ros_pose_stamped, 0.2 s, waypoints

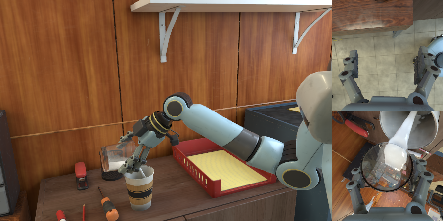R 580 -303 162, 71 16 -69, -61 62 -50, 77. L 579 281 141, 29 -32 -90, -78 -62 -4, 104. Camera 155 296 489, 41 -88 -25, -91 -42 -3
right_pose: {position: {x: 0.5800, y: -0.3033, z: 0.1622}, orientation: {x: -0.426, y: 0.813, z: -0.105, w: 0.382}}
right_gripper: {position: 0.0767}
left_pose: {position: {x: 0.5789, y: 0.2806, z: 0.1409}, orientation: {x: 0.875, y: -0.429, z: 0.208, w: 0.081}}
left_gripper: {position: 0.1040}

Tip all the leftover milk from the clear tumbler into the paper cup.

right_pose: {position: {x: 0.5755, y: -0.3075, z: 0.1671}, orientation: {x: -0.401, y: 0.797, z: -0.085, w: 0.443}}
right_gripper: {position: 0.0547}
left_pose: {position: {x: 0.5787, y: 0.2806, z: 0.1411}, orientation: {x: 0.875, y: -0.429, z: 0.208, w: 0.081}}
